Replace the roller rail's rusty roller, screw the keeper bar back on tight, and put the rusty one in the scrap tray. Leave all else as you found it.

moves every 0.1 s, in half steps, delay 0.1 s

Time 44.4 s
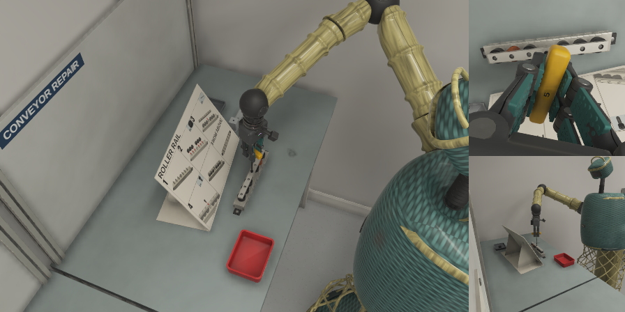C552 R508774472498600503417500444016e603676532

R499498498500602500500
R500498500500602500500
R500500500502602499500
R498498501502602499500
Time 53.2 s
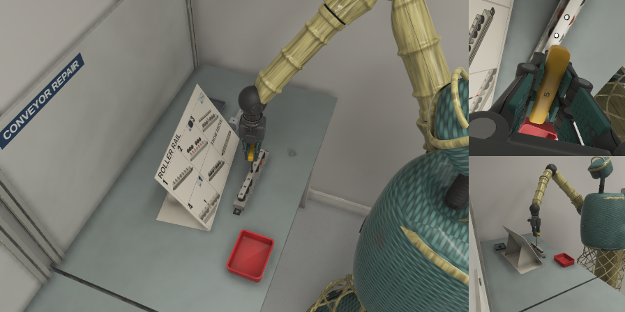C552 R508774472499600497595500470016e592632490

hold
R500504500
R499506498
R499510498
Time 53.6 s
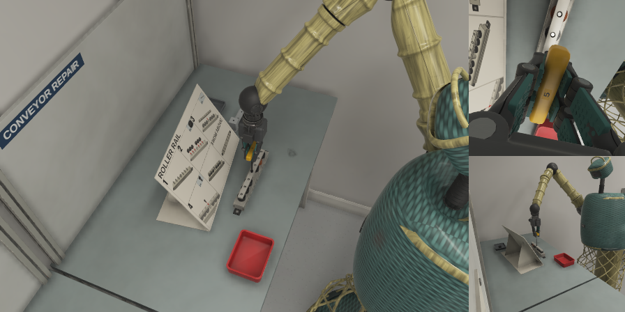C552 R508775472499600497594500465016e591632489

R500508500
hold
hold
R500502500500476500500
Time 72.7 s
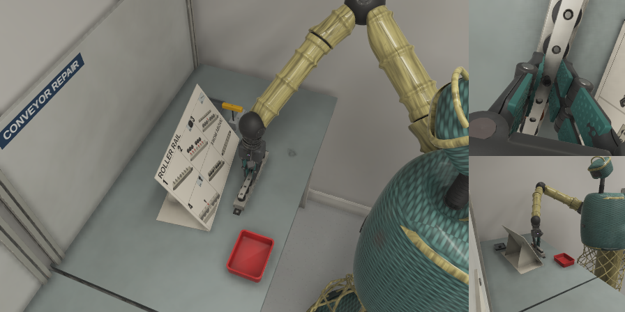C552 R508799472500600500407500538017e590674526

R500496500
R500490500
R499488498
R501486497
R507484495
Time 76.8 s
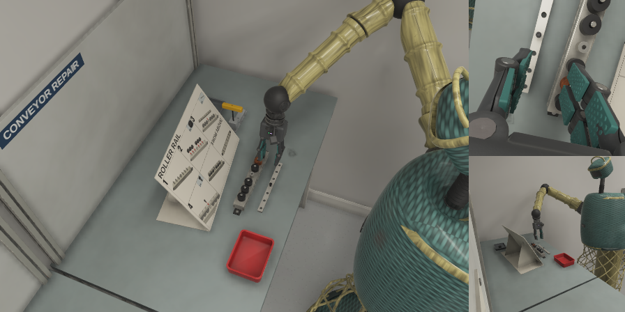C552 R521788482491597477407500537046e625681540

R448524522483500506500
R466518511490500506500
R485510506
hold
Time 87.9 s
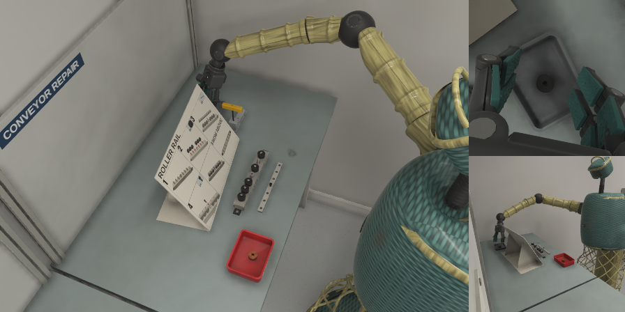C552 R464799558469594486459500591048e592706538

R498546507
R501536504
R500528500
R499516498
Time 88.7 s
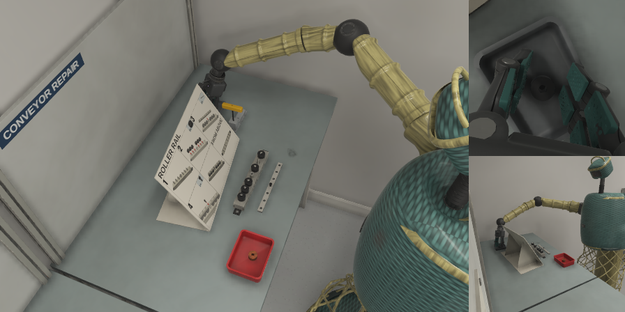C552 R464808560469594486459500591045e590711538

R500500500499500498460
R499500498500500500462
hold
hold
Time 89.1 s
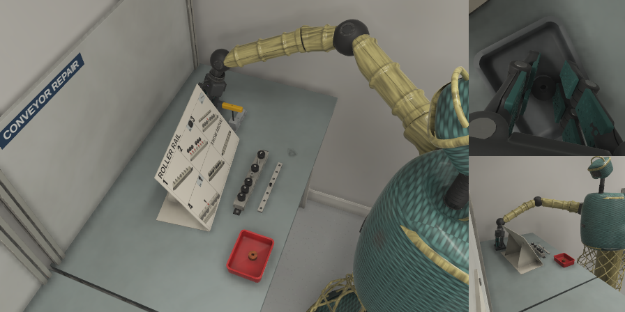C552 R464808560469594486459500591027e590711538

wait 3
R500478500
R501454497
R512434491500496500500
R525426482500490500500
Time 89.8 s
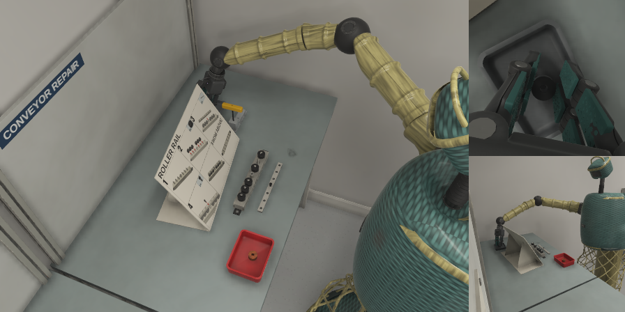C552 R464802559469594486458500591027e593707539

R540414476500484500500e548446507
R552406469499480498500
R557402463497478499500
R559408458497476499500
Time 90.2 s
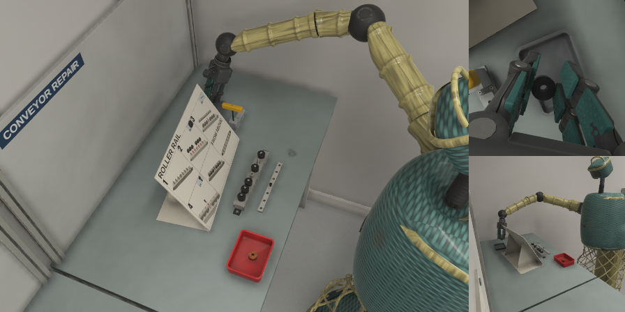C552 R472786555470594483449499586027e602697540

R562424444499474498500
R561444425499474498500
R557476409497476499500
R554504400497476499500
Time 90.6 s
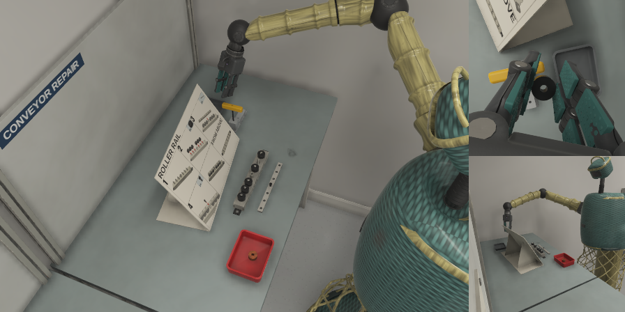C552 R486769543474594478434499575027e617689542

R549530400499476498500e529496504
R546542401499476498500e520500503
R545546399497476499500e512508504
R545546399497476499500
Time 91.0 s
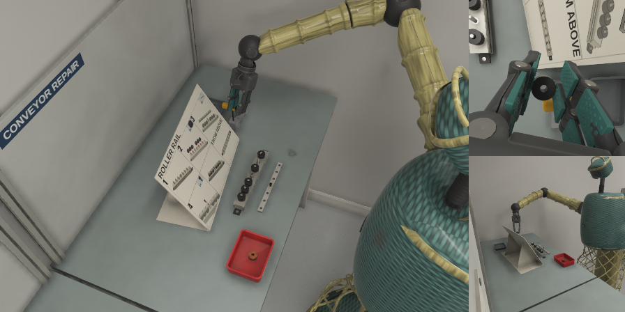C552 R498775519479594474421499561027e626688543

R543546400497476499500
R544548402499476498500
R540544410500478500500
R536538420498482501500
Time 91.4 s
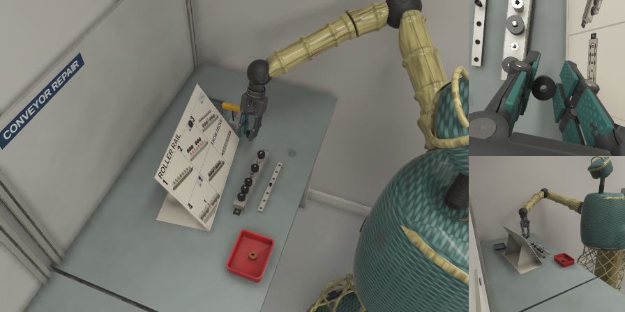C552 R508786497485594470411500546027e625690544

R528526438497486499500
R518518459499490498500
R507508480500496500500
hold
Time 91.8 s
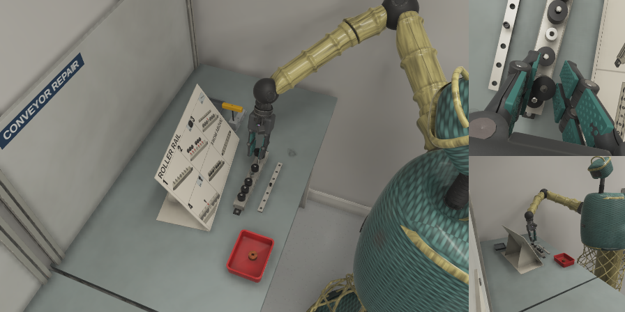C552 R513791486488594468407500538027e624691544

hold
hold
hold
R499504498
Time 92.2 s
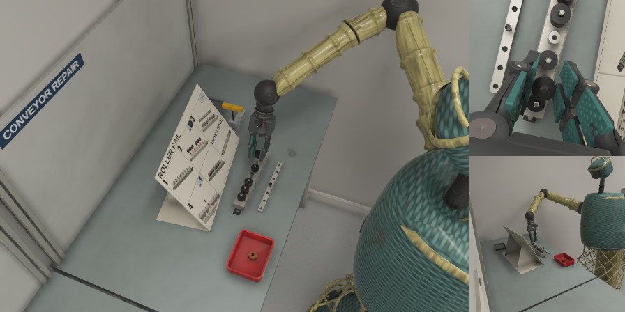C552 R513792486487594468407500537027e624691544

R499508496
R499510496
R499510498
R499510498
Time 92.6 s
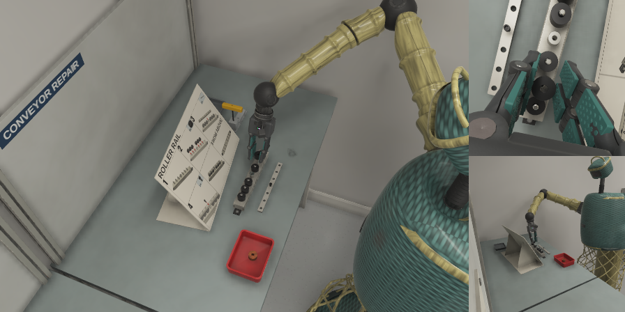C552 R513794485487594468407500537027e623692544

R499508498
R500508500
R500506500
R500506500
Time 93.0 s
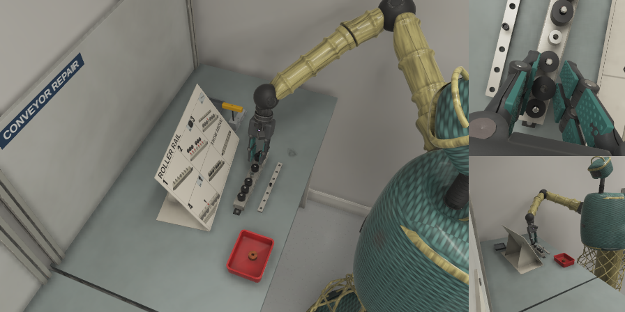C552 R513796485487594468407500537027e622692544

R499508498
R501508497
R499498498
hold
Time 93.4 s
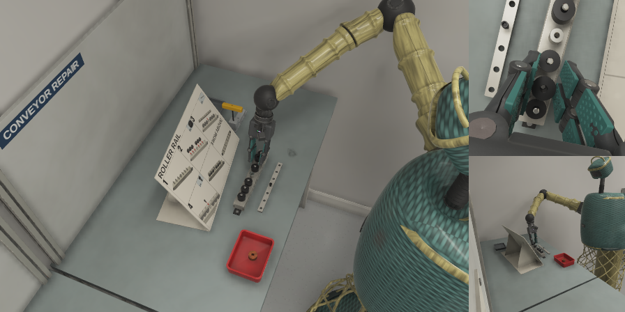C552 R513797485487594469407500538027e622693544

hold
hold
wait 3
R500494500
R500490500
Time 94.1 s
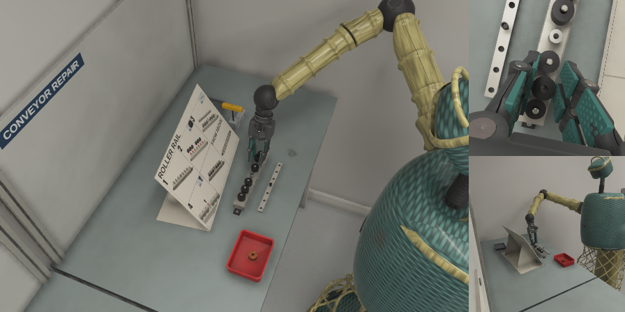C552 R513796485487594468407500537027e622693544

R501492497
hold
R501502497
R500506500
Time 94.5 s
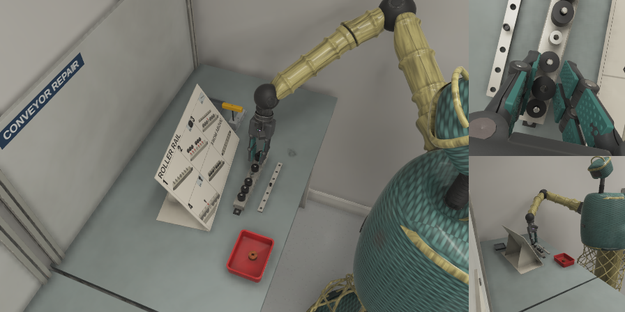C552 R513795485487594468407500537027e623692544

R500508500
R499508498
R499508498
R501512497
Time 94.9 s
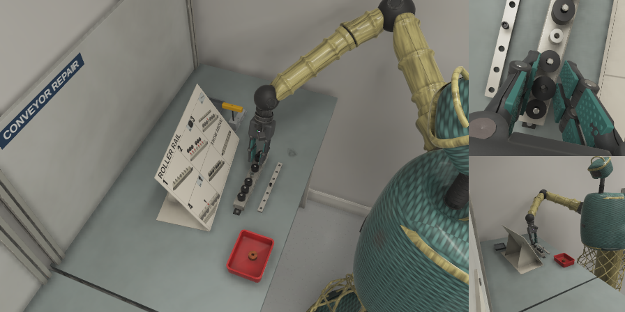C552 R513797485487594469407500538027e622693544

R501516497
R501512497
R501510497
R501512497
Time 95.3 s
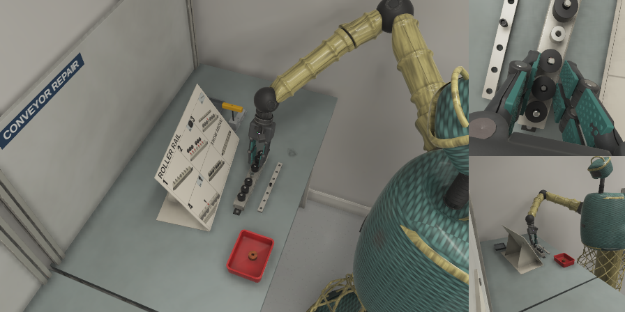C552 R513800485487594469407500537027e621694544

R501512497
R501510497
R500506496
hold
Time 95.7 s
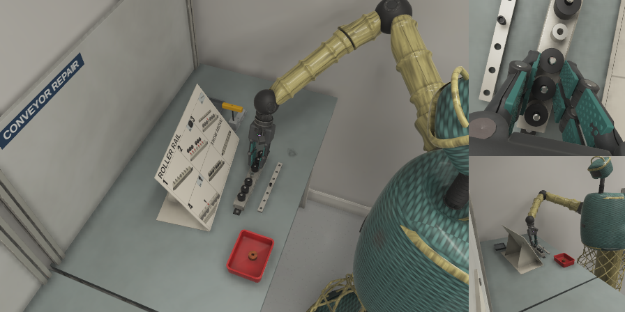C552 R513802485487594469407500537027e620695544

hold
R499498498500500500500
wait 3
R499500498500500500517
hold
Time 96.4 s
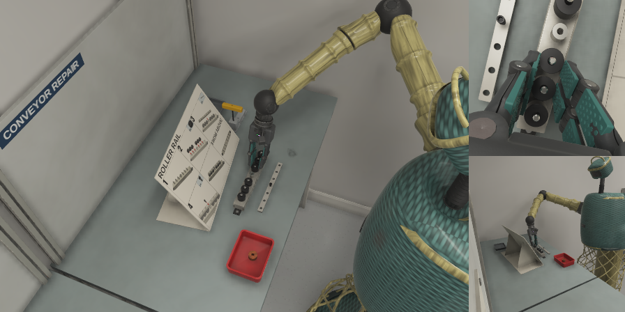C552 R513802485487594469407500537028e620695544

hold
hold
R500498500
R502482499
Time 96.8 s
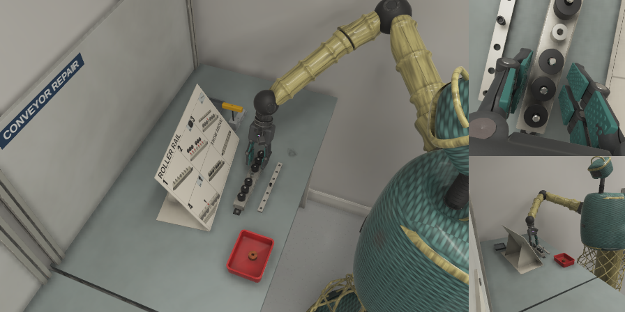C552 R513802485487594469407500537045e620695544

R501464497500500500511
R507450484506500498500
R516446468512500493516
R526458445524500489500
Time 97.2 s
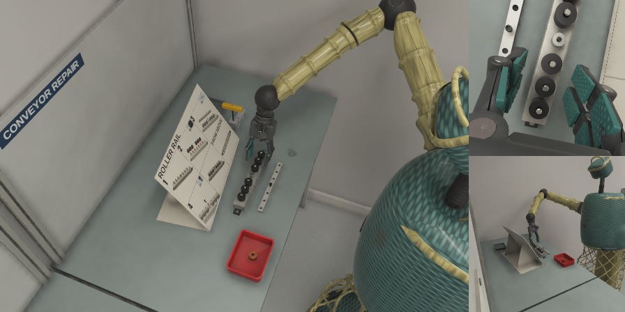C552 R515792482489596473407500538061e621688542

R537480428533500485500
R535514431531500486500
R529544446525498488500
R521548464516498492500
